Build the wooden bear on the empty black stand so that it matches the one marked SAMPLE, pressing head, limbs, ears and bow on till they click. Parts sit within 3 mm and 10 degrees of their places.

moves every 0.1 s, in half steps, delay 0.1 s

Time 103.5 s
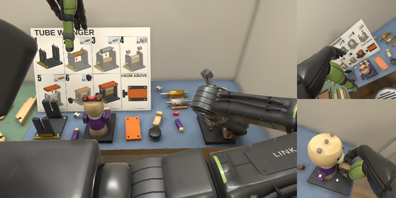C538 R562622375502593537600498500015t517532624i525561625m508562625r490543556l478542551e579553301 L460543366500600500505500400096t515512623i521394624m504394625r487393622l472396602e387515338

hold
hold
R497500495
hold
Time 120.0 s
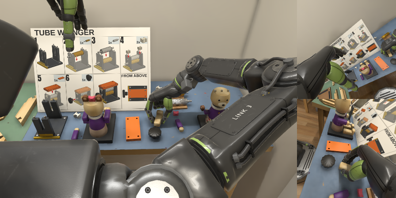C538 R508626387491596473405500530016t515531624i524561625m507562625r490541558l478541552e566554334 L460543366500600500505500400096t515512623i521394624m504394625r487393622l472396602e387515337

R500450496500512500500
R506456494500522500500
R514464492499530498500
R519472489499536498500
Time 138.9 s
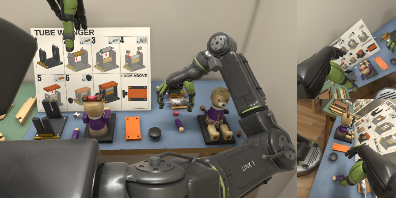C538 R521608383495597477402499518074t515502625i524591626m506591625r490540566l479539559e567596329 L460543366500600500505500400096t515512623i521394624m504394625r487393622l472396602e387515338

R496498500502464499500i500502500m500502500e493472524
R497498499502466499500e492474523
R497498499500478500500
hold
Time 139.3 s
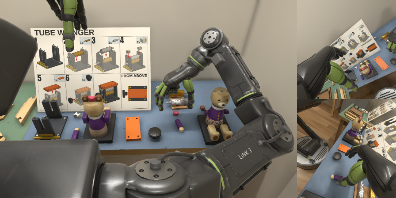C538 R521608383501597477400499492078t515501625i524593626m506593625r490540566l479539559e566590335 L460543366500600500505500400096t515512623i521394624m504394625r487393622l472396602e387515337

hold
hold
R497496499502484499500t500499500i500501500m500501500e498486508
R497498499502468499500t500498500i500502500m500502500e491476521
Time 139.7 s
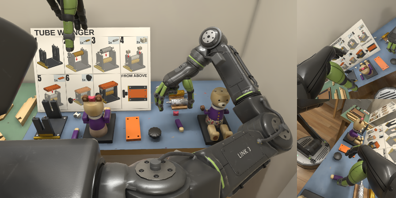C538 R521608383502597477401499490078t515501625i524593626m506593625r490540566l479539559e565590335 L461543366500600500505500400096t515512623i521394624m504394625r487393622l472396602e387515338

R497498499500464500500e489472522
R497498499500464500500t500498500i500502500m500502500e488472523
R500498500500462500500e486470524
R500498500500462500500t500498500i500502500m500502500e489462517
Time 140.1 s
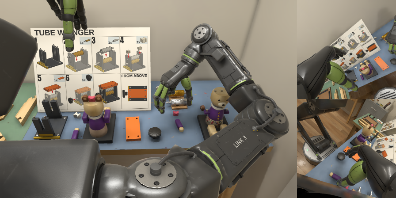C538 R521608384508597479407500463083t515498625i524596626m506596625r490540566l479539559e563584340 L460543366500600500505500400096t515512623i521394624m504394625r487393622l472396602e387515337

R500498500500462500500e489454517
R500500500500462500500t500498500i500502500m500502500e489448517
R502502499502464499500i500501500e487448514 Le503502501
R502502499502464499500t500498500i500501500m500502500e486450512
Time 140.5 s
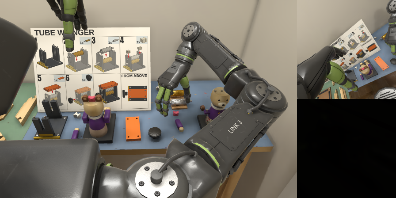C538 R522608384513597482422499438087t515496625i524598626m506597626r490540566l479539559e560574344 L460543366500600500505500400096t515512623i521394624m504394625r487393622l472396602e387515338

R501504497500462500500e483456514
R502504499500462500500i500501500e482460512
R503504498500462500500i500501500m500501500e480460513
R503504498499464498500t500499500i500502500m500502500e482464508
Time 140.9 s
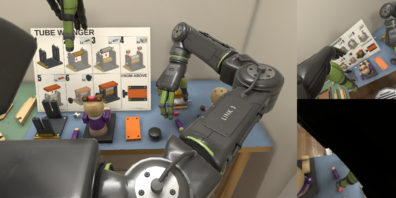C538 R523610385518598487442500418090t515494625i524599626m506599626r490540566l479539559e557564347 L460543366500600500505500400096t515512623i521394624m504394625r487393622l472396602e387515338

R502504499501464497500e481472511
R502506499500462500500t501498500m500502500e481476511
R503506496500462500500i500501500e484480509
R503506496500462500500t500498500m500502500e487480505
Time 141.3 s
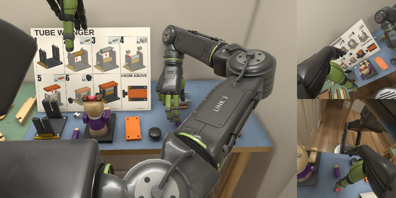C538 R524611385521597492467499405094t515493624i524601625m507601626r490540566l479539559e553558349 L460543366500600500505500400096t515512623i521394624m504394625r487393622l472396602e387515338

R501506497500462500500t500499500i500501500m500501500
R501508497500464500500t500499500i500501500m500502500e490490506
R501514497502464499500t500499500i500501500e489482504
R502518495502462499500i500501500e490484503
